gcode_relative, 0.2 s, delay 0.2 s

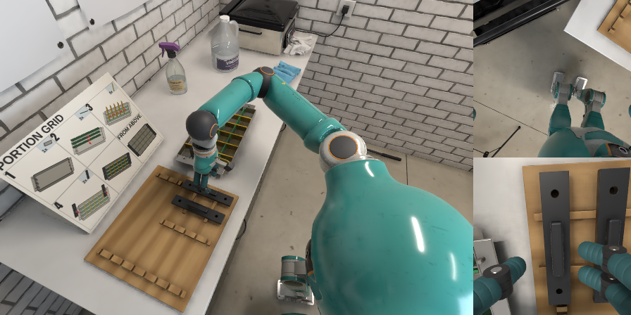R 446 -216 94, -1 0 -100, 30 95 0, 43, tips 0 -31 145, 12 30 146, -12 30 146. L 367 236 355, 0 0 -100, 19 -98 0, 126, tips 0 75 145, 12 -74 147, -12 -74 147. Base. Camera 332 183 730, 5 -62 -79, -99 -11 2

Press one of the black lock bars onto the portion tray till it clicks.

T1 G91 G1 X-0.1 Y0.4 Z-0.9 A0.0 B0.0 C0.0 S43.2
